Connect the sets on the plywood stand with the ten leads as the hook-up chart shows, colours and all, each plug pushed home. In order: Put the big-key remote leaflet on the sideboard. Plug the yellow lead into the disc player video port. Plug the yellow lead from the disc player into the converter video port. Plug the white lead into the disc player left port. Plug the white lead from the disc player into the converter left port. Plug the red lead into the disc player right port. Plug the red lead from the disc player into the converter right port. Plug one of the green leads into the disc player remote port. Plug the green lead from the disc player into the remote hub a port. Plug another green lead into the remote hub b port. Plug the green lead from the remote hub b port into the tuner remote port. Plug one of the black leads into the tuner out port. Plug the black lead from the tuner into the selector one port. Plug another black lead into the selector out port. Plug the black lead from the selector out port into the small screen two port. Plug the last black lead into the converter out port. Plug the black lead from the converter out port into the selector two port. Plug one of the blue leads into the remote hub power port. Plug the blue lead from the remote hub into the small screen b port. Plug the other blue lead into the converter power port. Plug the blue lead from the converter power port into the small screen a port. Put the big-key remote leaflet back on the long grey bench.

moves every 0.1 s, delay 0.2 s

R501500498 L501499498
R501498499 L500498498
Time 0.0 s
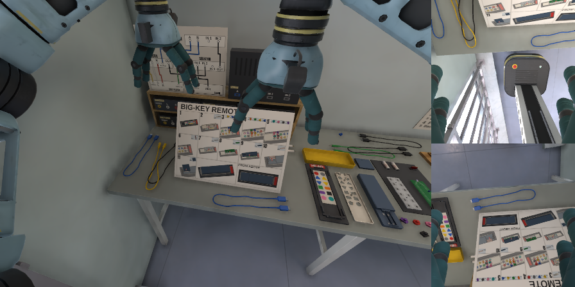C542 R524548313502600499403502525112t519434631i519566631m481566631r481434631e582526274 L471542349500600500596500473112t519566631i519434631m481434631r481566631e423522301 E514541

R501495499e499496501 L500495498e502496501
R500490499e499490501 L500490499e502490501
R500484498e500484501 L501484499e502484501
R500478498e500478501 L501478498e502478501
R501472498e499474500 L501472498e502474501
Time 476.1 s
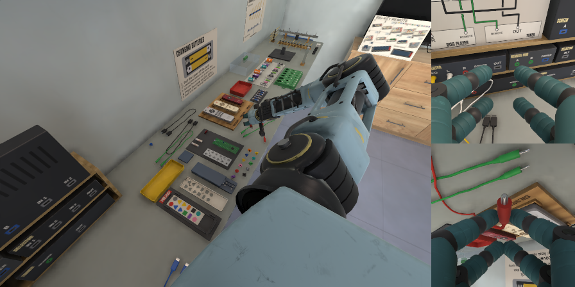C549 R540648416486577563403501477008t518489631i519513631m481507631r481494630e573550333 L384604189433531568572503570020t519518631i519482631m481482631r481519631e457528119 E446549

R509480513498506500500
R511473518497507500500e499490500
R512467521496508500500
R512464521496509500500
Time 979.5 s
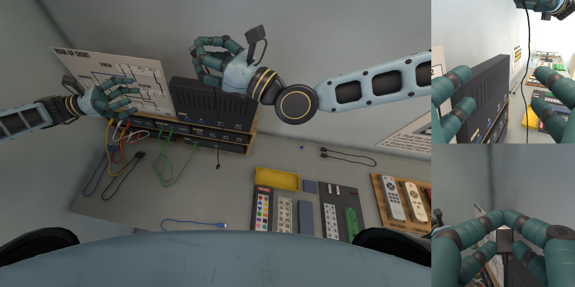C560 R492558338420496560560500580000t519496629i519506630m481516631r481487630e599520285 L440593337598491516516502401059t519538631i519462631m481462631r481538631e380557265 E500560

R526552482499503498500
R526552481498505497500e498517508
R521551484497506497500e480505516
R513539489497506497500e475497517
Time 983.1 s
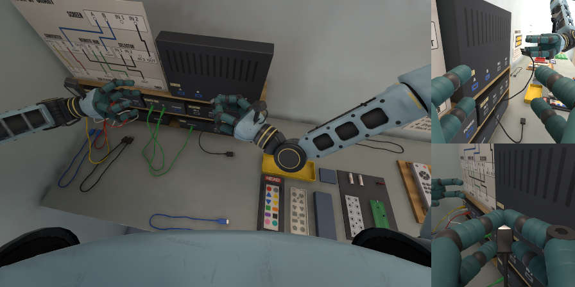C560 R503590332425502566566500575000t519496629i519506630m481516631r481487630e593532294 L440595337598491516516502401059t519538631i519462631m481462631r481538631e380559265 E500560

R501529499e500529500 L501529499e501530502
R501528499e501530500 L501529499e501531501
R501528499e501529499 L501528499e501530501
R501526499e502528498 L501525498e500529500
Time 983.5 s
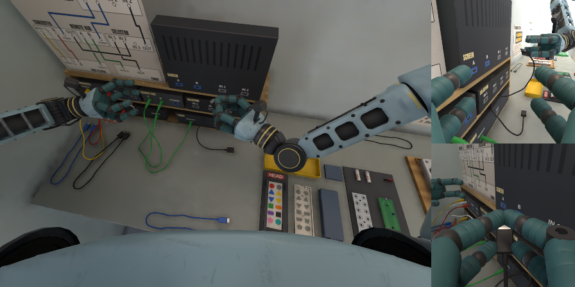C560 R503590332425502566566500575000t519496629i519506630m481516631r481487630e593531294 L440595337598491516516502401059t519538631i519462631m481462631r481538631e380558265 E500560

R501522499e503525497 L501521498e499527499
R501516499e502518498 L501515498e500521500
R500509498e501511499 L501509499
hold
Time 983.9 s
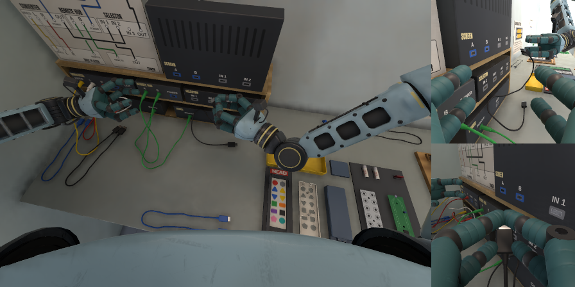C560 R503589332425502566566500575000t519496629i519506630m481516631r481487630e594531293 L440594337598491516516502401059t519538631i519462631m481462631r481538631e380557265 E500560

hold
R501501499
hold
hold
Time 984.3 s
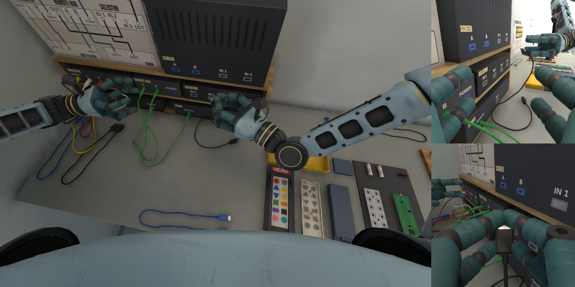C560 R503588332425502566566500575000t519496629i519506630m481516631r481487630e594530293 L440593337598491516516502401059t519538631i519462631m481462631r481538631e380557264 E500560

hold
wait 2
R508499497e511503494
R517499495500499500500e523505486
R530499491500498500500
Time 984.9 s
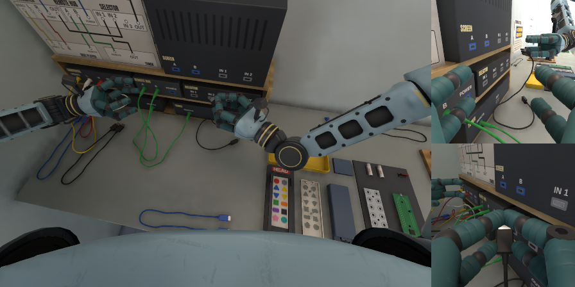C560 R503588332425502566566500575000t519496629i519506630m481516631r481487630e594530293 L440593337598491516516502401059t519538631i519462631m481462631r481538631e380557265 E500560

R540500488
R546499486501497501500
R549499486501497501500e537495458
R549499485501497501500e533493456
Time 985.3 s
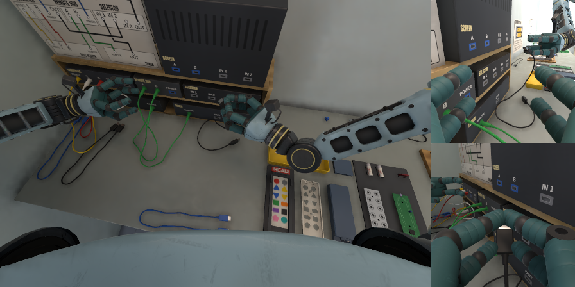C560 R512588329424502565565500576000t519496629i519506630m481516631r481487630e606531283 L440593337598491516516502401059t519538631i519462631m481462631r481538631e380557265 E500560

R548499485500497501500e528490457
R548498485500497501500e521487460
R547498486500497501500e512482467
R542499488500497501500
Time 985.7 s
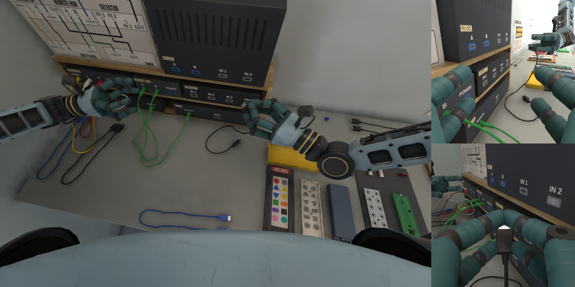C560 R525588325422501563563500578000t519496629i519506630m481516631r481487630e614529273 L440593337598491516516502401059t519538631i519462631m481462631r481538631e380557265 E500560

R534500491 L500500499
R522500494
hold
R505500498
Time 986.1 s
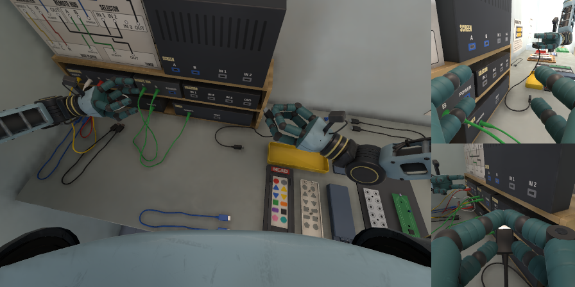C560 R539588322420500560560501580000t519496629i519506630m481516631r481487630e617523264 L439593338598491516516502401059t519538631i519462631m481462631r481538631e380557265 E500560

hold
hold
hold
hold
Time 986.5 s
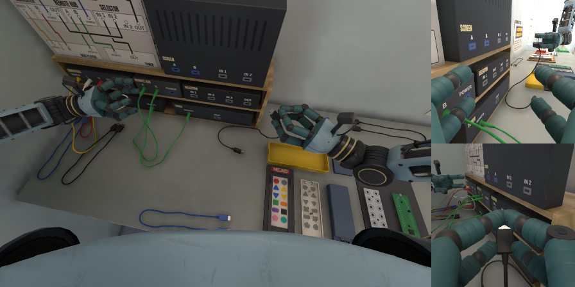C560 R542588321420500560560501580000t519496629i519506630m481516631r481487630e617522263 L439593338598491516516502401059t519538631i519462631m481462631r481538631e380557265 E500560

hold
R500500499
hold
hold
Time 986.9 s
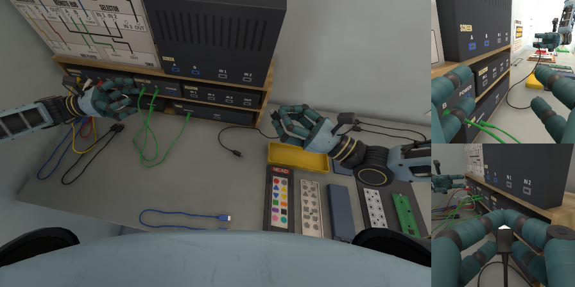C560 R542588321420500560560501580000t519496629i519506630m481516631r481487630e617522263 L439593338598491516516502401059t519538631i519462631m481462631r481538631e380557265 E500560

R500500499
hold
hold
hold
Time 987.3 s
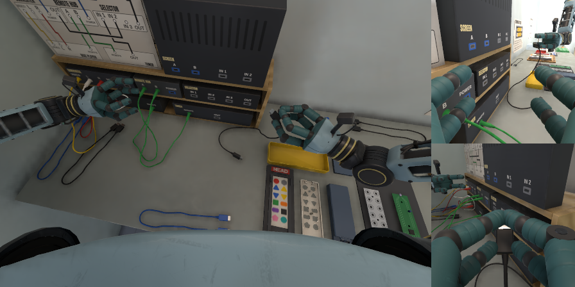C560 R542588321420500560560501580000t519496629i519506630m481516631r481487630e617522263 L439593338598491516516502401059t519538631i519462631m481462631r481538631e380557265 E500560

hold
hold
hold
hold
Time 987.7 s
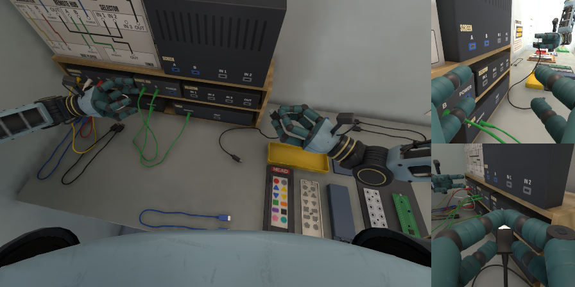C560 R542588321420500560560501580000t519496629i519506630m481516631r481487630e617522263 L439593338598491516516502401059t519538631i519462631m481462631r481538631e380557265 E500560

hold
hold
hold
hold
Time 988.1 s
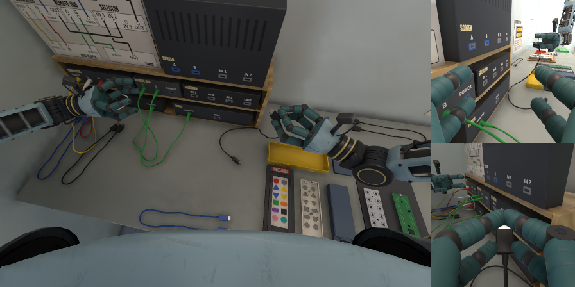C560 R542588321420500560560501580000t519496629i519506630m481516631r481487630e617522263 L439593338598491516516502401059t519538631i519462631m481462631r481538631e380557265 E500560

hold
hold
hold
hold
